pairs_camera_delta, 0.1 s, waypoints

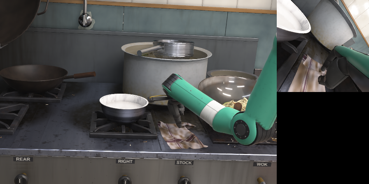R 171 122 1709, 21 86 45, 9 -48 87, 8, tips 21 38 153, 23 77 155, 9 55 93. Camera 1442, 6 -96 -29

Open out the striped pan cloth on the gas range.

position x=-2 y=+4 z=-4 rotation rx=-3.4 ry=+1.6 rz=-0.9 grip=-5 thumb thumb_x=+0 thumb_y=+4 thumb_z=+0 index index_x=+1 index_y=-3 index_z=+0 middle middle_x=+0 middle_y=+0 middle_z=+0
